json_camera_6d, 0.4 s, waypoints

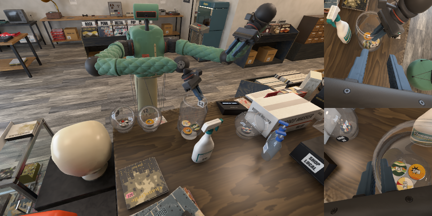R 213 -58 812, 54 81 20, -60 55 -58, 10. L 341 -271 728, -61 75 25, -37 -55 75, 34. Camera 717, 1 -77 -63
{"right": {"position": [0.213, -0.058, 0.812], "rotation": [0.586, -0.197, -0.786, -0.600, 0.546, -0.584], "gripper": 0.010}, "left": {"position": [0.341, -0.271, 0.728], "rotation": [-0.699, -0.370, -0.612, -0.365, -0.551, 0.751], "gripper": 0.034}}

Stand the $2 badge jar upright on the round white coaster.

{"right": {"position": [0.213, -0.029, 0.833], "rotation": [0.597, -0.204, -0.776, -0.590, 0.545, -0.596], "gripper": 0.000}, "left": {"position": [0.341, -0.271, 0.728], "rotation": [-0.701, -0.371, -0.608, -0.364, -0.547, 0.754], "gripper": 0.034}}
